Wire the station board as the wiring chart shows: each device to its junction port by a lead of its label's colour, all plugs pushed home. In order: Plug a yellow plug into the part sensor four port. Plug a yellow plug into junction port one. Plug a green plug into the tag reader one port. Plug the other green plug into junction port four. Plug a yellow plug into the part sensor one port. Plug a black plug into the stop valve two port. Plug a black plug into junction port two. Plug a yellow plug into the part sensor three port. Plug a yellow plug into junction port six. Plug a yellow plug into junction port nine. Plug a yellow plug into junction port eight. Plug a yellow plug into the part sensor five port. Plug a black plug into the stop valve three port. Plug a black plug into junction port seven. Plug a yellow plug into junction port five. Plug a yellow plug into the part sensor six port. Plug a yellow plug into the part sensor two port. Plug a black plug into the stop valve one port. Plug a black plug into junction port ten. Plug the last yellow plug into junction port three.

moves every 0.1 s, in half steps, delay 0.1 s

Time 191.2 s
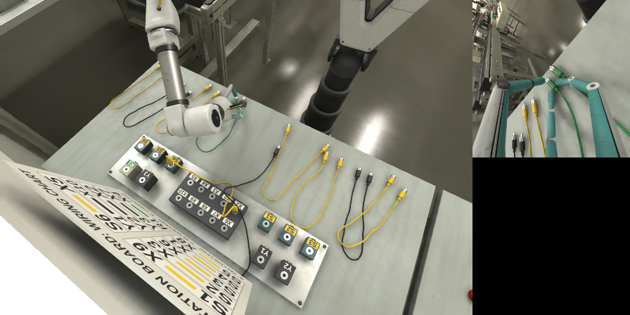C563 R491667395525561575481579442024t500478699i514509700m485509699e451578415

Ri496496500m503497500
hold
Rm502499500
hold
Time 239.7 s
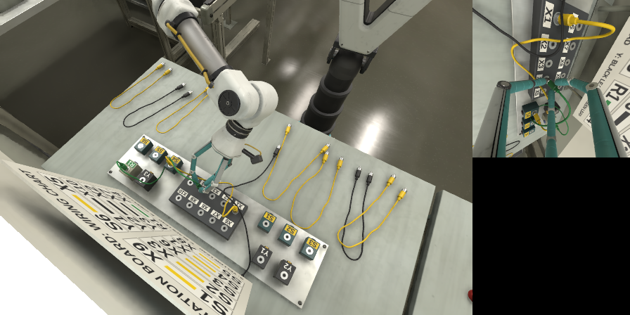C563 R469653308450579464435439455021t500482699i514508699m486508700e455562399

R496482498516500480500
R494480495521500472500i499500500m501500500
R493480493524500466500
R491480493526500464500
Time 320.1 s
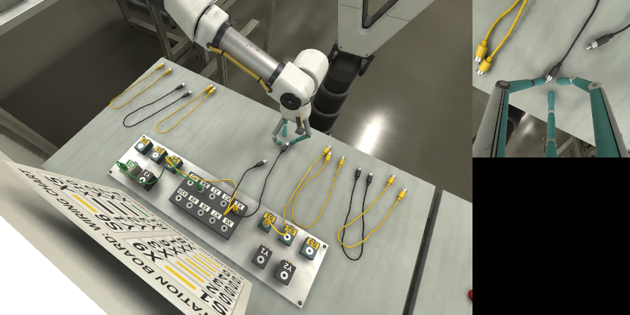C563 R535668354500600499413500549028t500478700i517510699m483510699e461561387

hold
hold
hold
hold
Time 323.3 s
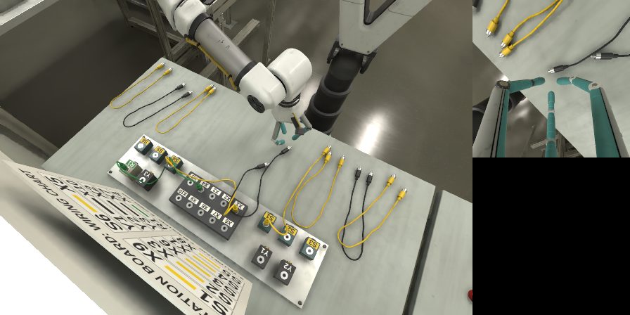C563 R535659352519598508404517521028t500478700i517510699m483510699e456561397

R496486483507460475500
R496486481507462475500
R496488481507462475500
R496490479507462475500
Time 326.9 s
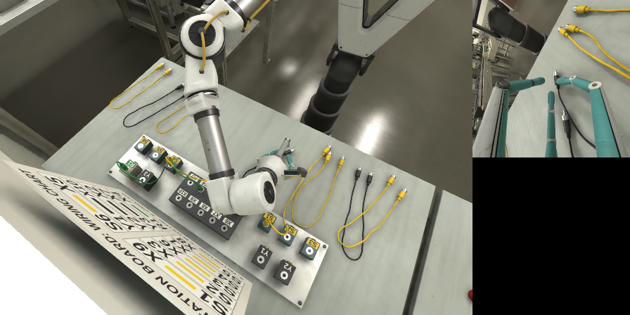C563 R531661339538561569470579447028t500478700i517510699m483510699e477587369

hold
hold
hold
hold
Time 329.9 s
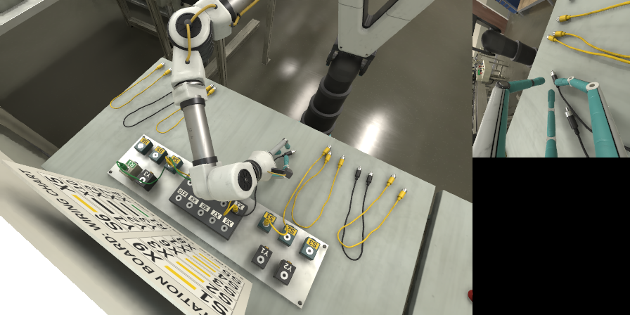C563 R531662337555562556456579456023t500478700i513508699m487508699e469588378

R494498499498544500500e459500564
R496498500498542500500e461498564
R496496500498538500500
R496496500500532498500
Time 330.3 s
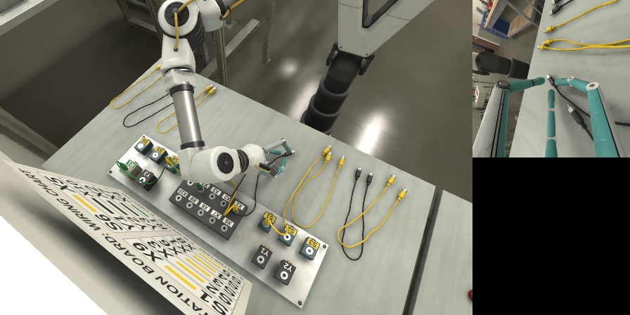C563 R530662336567562540447578468023t500478700i513508699m487508699e462589389

R498496500500524498500
R500498500500516500500
R502498502500510500500
R502500502
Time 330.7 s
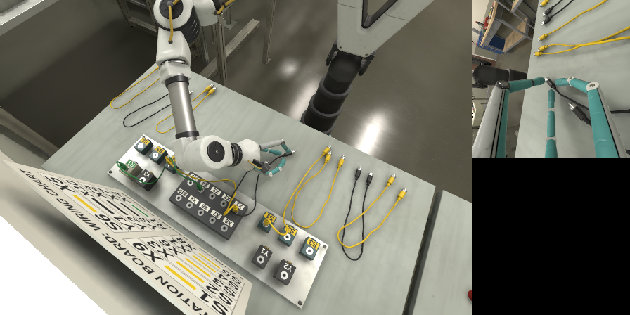C563 R530661335573562530443579476023t500478700i513508699m487508699e459589396

hold
hold
hold
R513506513
R519516526
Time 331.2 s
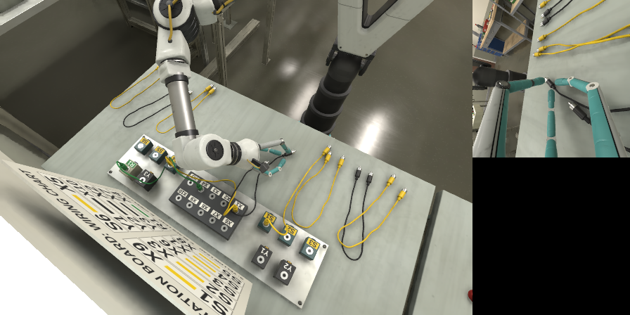C563 R530662335573562529443579477023t500478700i513508699m487508699e458589397

R521522528
R514522522
R509518511
R504514504
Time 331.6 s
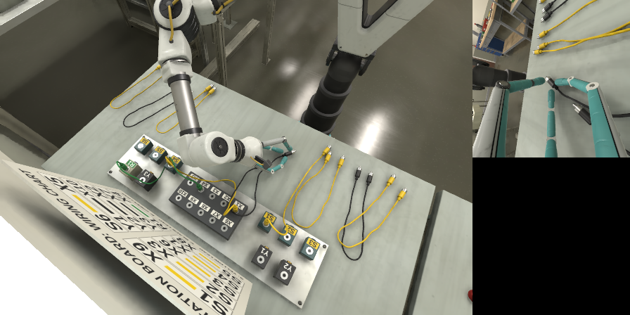C563 R532665339573562529443579477023t500478700i513508699m487508699e458590399

R502508502
R500506500
hold
hold
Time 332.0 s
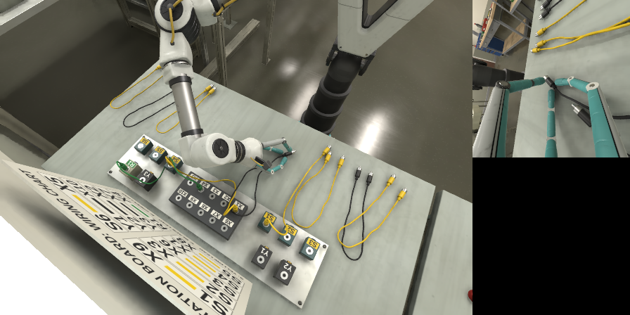C563 R532667339573561529443579477022t500478700i513508699m487508699e458592399

hold
hold
Ri500502501m500502501
hold
R502500500i500503501m500503501
Rm500504501
hold
hold
R502500500
R500500498
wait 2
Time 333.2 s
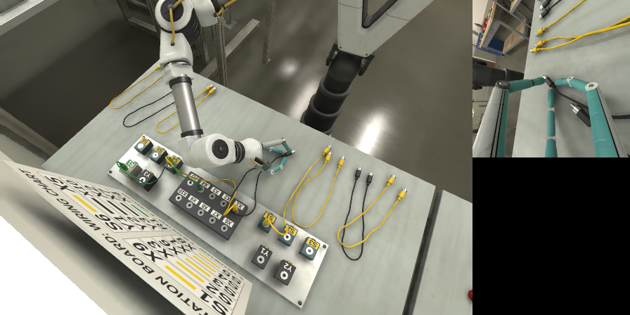C563 R532667339573561530443579477022t500478700i513507700m487507700e458592399

hold
hold
hold
hold
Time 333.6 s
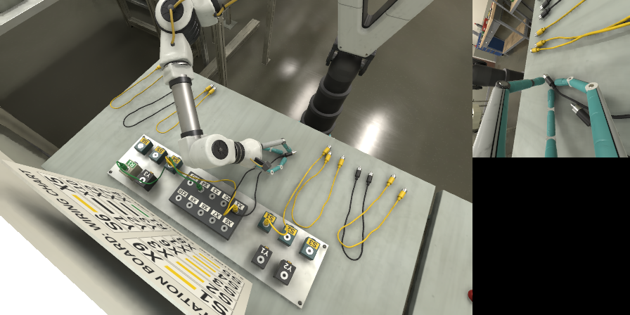C563 R532667339573561530443579477022t500478700i513507700m487507700e458592399

hold
Ri494496499m507497498
hold
hold
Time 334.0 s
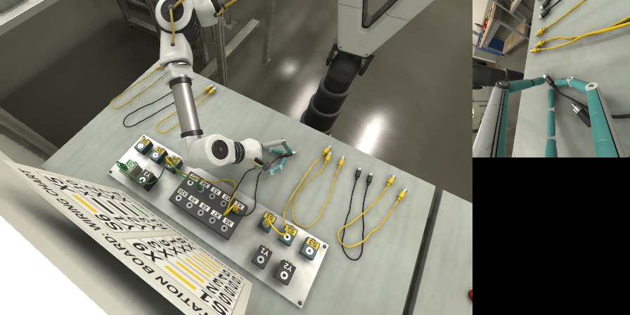C563 R532667339573561530443579477020t500478700i512507700m488507700e458592399

Ri497499499
Rm504499499
Rm505499499
Rm505498499
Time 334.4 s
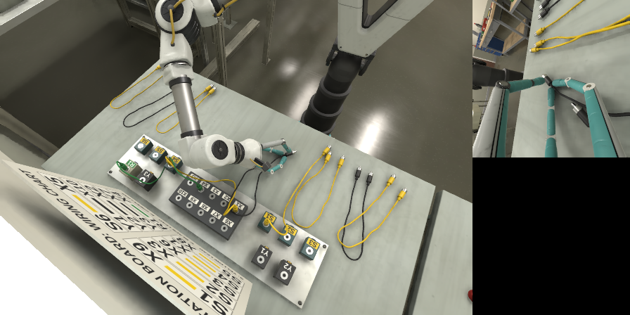C563 R532668339573562529443579477016t500478700i509504699m491505699e458592399

hold
Ri496500499
hold
hold
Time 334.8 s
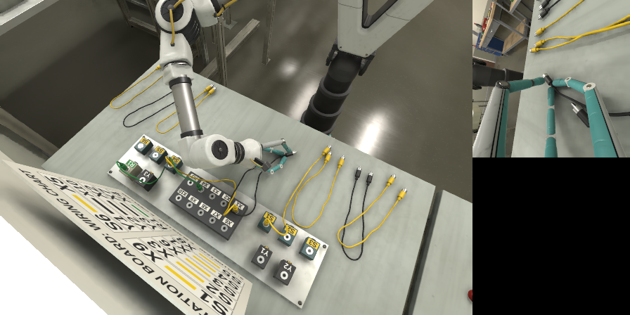C563 R532667339573562529443579477015t500478700i510504699m492504699e458592399

hold
hold
Ri493497498m507497498
Ri492497497
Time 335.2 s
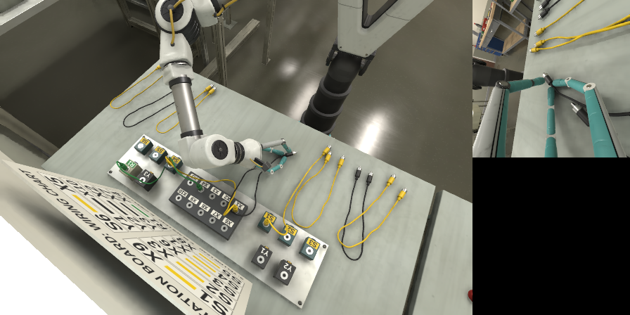C563 R532667339573562529443579477015t500478700i510505700m492504699e458592399

Ri491498497m508498498
Ri490499497m510499497
Ri489501497m511501497
hold
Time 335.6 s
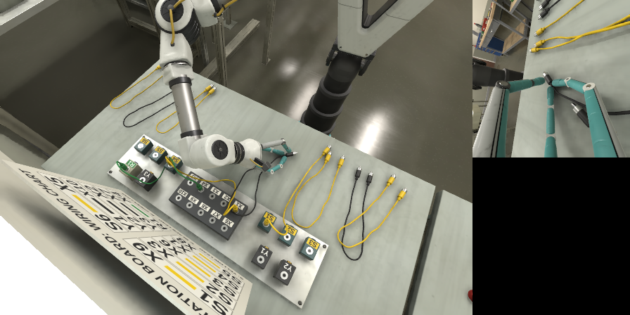C563 R532667339573562529443579477014t500478700i509504699m493502699e458592399

hold
hold
hold
hold
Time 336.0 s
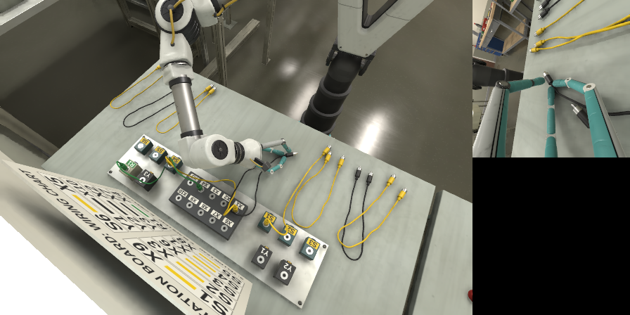C563 R532667339573562529443579477014t500478700i509505700m493504699e458592399

R502494502
R502482498498500502500
R501464494495500506500
R501436488490496515500e488450501
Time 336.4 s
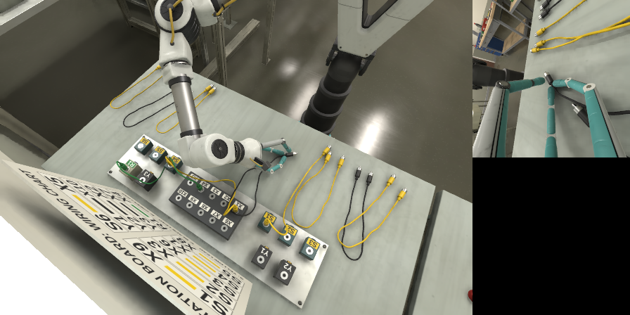C563 R532666339573562529443578476014t500478700i509506700m493504699e458592399

R502416484483492526500e486428499
R502400476479490532500e487414493
R501400472476490536500
R498404464476490536500
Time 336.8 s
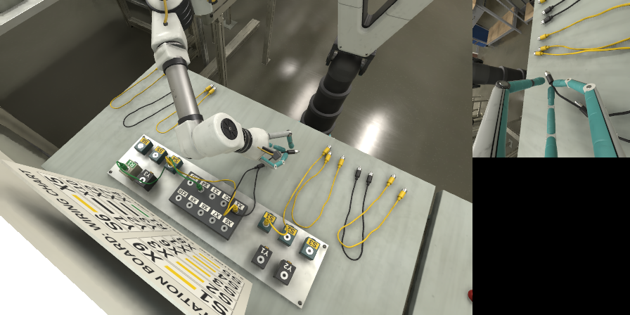C563 R531653335562574525433567467014t500478700i509506700m493504699e456581399

R496408455476490536500
R496412445476490536500
R494414441476488536500
R492420437476488536500e522424462
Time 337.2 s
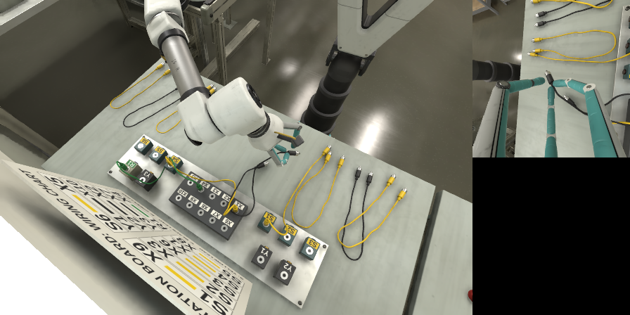C563 R528639327544588516424546454014t500478700i508506700m493504699e456568395

R493424435474488536500e526424462
R491428433474490536500e528428463
R491426431474490536500e532430463
R495432429474490536500e536434461
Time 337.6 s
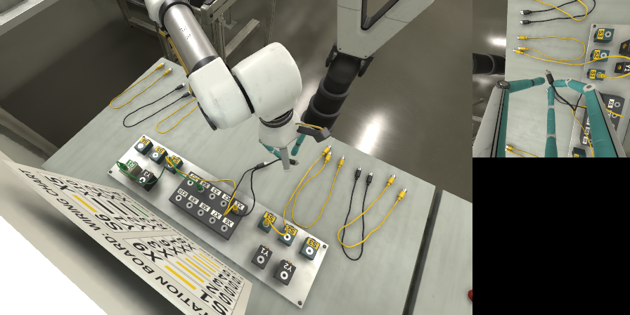C563 R525627315524597505420523444014t500478700i508506700m493504699e461555388

R498440425476490536500e540440460
R500442422476490536500e544442458
R502444420474490536500e548444459
R506452418474490536500
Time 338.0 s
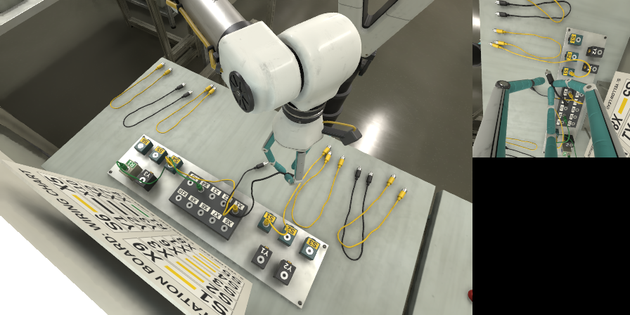C563 R523617301504600492422498438014t500478700i508506700m493504699e468544380

R508460416474490536500
R511470411474490536500
R513480407474490538500
R516496405474490538500m509499497
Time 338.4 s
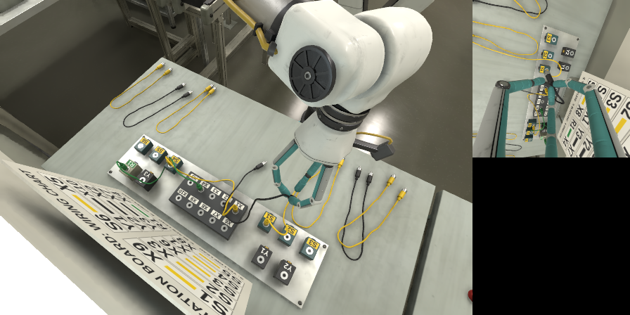C563 R522611285485596477428473436014t500478700i508507699m494504699e478536372

R518510405474490536500
R519528409474490536500i491499497
R521542416474488534500
R518560423479490528500
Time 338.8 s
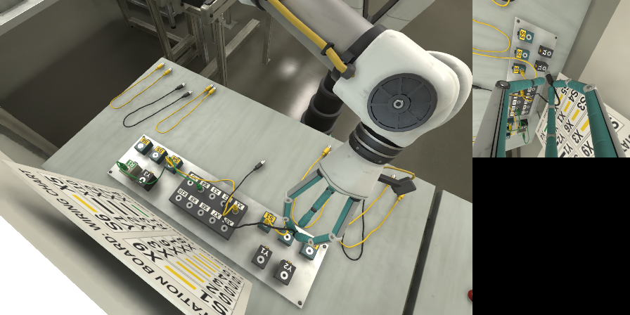C563 R524613268467587463440450437014t500478700i508507699m494504699e490533363

R513574431484494520500
R506592442
R502602456495498506500
R499598470
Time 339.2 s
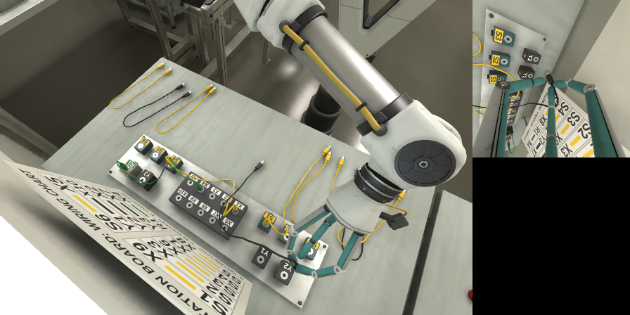C563 R525626256459579455448439440014t500478700i508507699m494504699e499539354

R498584482
R499562492
R500544496
R500526500
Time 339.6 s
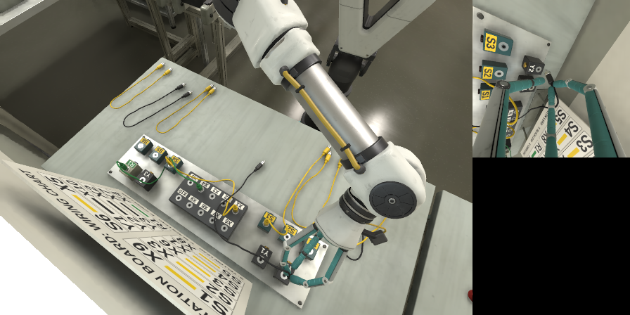C563 R524641252459579454449439440014t500478700i508507699m494504699e502549350

R500514500
R502506500498500500500
hold
hold
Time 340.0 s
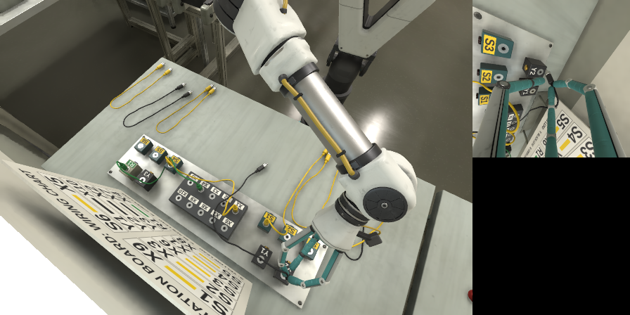C563 R524643252459579454449438440014t500478700i508507699m494504699e502551350

hold
R497500510
R490502515
R486504519
